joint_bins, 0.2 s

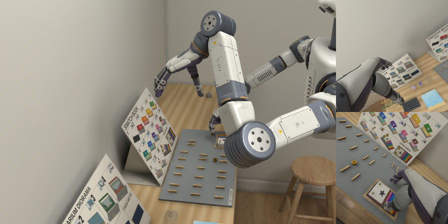R joints 9 78 -44 96 78 -25 5, 434 -439 74, -12 12 -99, 98 17 -10, 63, tips 15 7 124, 23 86 126, 6 86 125, -10 40 66, -22 39 59. L joints 81 45 -36 111 65 -115 46, 519 248 548, 0 0 -100, -100 0 0, 96, tips 15 12 123, 21 -106 124, 4 -106 125, -13 -107 122, -28 -104 102. Torso joints 832. Base. Camera 329 1364 1015, 18 -89 -42, -98 -19 -2

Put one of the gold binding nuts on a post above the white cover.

131 125 132 116 166 121 69 114 128 133 128 128 123 128 128 122 128 128 128 128 128 128 128 128 128 128 128 128 128 128 255 128 128 128 128 128 128 128 128 128 128 128 128 128 128 128 128 128 128 128
